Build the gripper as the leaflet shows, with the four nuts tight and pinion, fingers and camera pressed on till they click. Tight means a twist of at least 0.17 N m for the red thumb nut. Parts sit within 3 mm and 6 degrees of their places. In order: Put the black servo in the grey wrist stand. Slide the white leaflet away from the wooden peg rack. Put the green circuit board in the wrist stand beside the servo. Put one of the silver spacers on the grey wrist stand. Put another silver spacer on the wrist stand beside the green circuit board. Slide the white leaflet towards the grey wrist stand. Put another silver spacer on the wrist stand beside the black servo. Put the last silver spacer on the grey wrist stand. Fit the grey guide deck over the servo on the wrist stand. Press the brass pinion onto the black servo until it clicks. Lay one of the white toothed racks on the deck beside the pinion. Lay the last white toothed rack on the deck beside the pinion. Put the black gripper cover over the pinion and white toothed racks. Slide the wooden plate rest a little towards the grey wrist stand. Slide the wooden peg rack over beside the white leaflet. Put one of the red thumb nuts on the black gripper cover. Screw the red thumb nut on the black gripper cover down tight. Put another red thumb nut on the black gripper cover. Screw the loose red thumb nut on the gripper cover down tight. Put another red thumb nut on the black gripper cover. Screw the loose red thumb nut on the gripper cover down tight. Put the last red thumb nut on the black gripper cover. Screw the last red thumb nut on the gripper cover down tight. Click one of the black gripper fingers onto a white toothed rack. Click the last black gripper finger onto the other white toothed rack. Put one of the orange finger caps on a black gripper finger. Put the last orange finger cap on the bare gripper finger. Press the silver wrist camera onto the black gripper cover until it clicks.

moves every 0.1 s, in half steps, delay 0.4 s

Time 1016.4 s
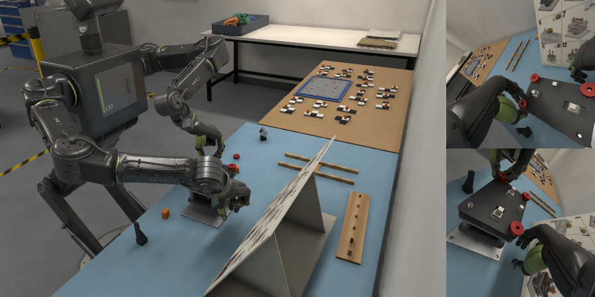C530 R498655424501600500558499582029t515525625i524569626m506569626r490540566l479539560e412598403 L484637466501600500403501475017t516469624i523436626m506437625r490460561l479460555e488569529

L499498504502594501500e521502586
L499498504499592502500t499487496r500499498l500499498
L499498504499588502500
L499500502499582502500e506508548
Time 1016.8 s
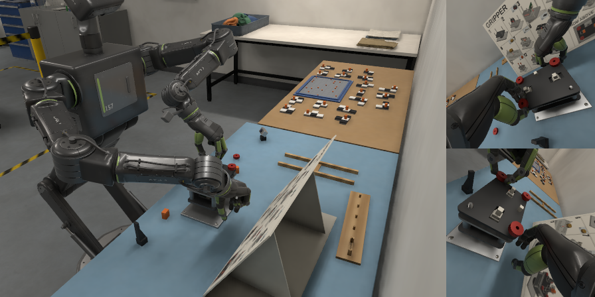C530 R498655424501600500558499582029t515525625i524569626m506569626r490540566l479539560e412598403 L484637466501600500411501545017t516468624i524437625m505437625r490459558l479459553e494567546

L499500502499576502500r499498499
L499498502497568501500
L499498502498564499500
L500498500500566500500e510550503
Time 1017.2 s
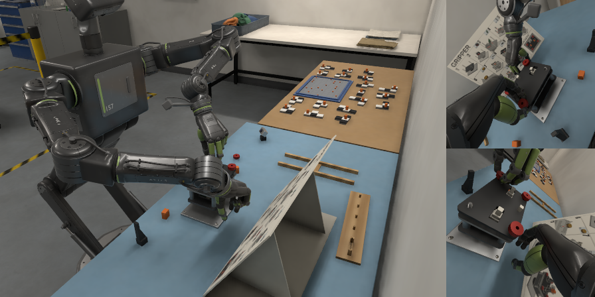C530 R498655424501600500558499582029t515525625i524569626m506569626r490540566l479539560e412598403 L484637466501600501460500591017t515468624i524436625m505436625r490458556l478458551e496568560

L500498500500566500500t500488496i499507498e511580497
L500498500500568500500t500489497m501504499e509596486
L500498500500580500500t500488497m501505499
L500498500500586500500t500486496i499508498
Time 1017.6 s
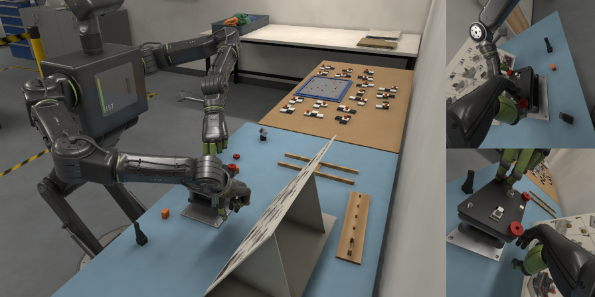C530 R498655424501600500558499582029t515525625i524569626m506569626r490540566l479539560e412598403 L484637466501600500510500600017t515468624i524437625m505436625r490457556l478458551e497574563

L497498501498574499500m500506498
L497498501498556499500
L497498501501530498500
hold
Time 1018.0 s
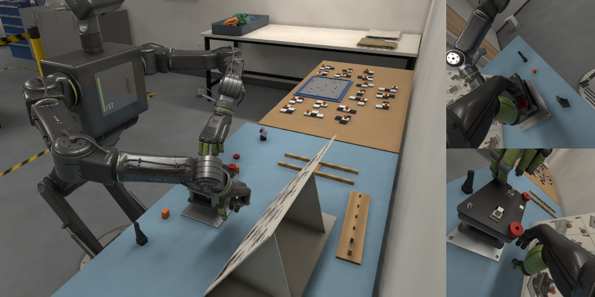C530 R498655424501600500558499582029t515525625i524569626m506569626r490540566l479539560e412598403 L485637466500600500561500579017t515469624i524437625m506436625r490457556l478458551e498590556

hold
L497498501500500500500t500490497i499505498m500504498
Lt500497500i500501500m500501500
Lt500501500i500499500m500499500
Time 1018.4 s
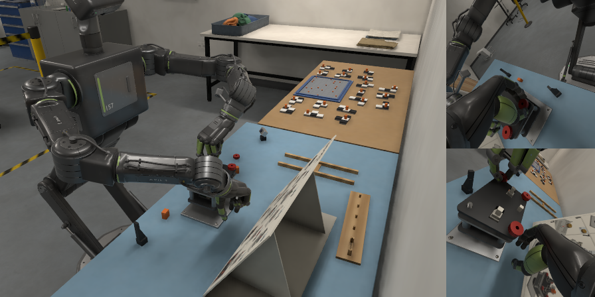C530 R498655424501600500558499582029t515525625i524569626m506569626r490540566l479539560e412598403 L485637466500600499584500554017t515469624i525438625m506436625r490457556l478458551e497591550

L499496502t500503500i500496500m500496500
Lt500504500i500495500m500495500
L499498502
Lt500503500i500497500m500498500r500501502l500501501
Li499499500r501504503l501503503
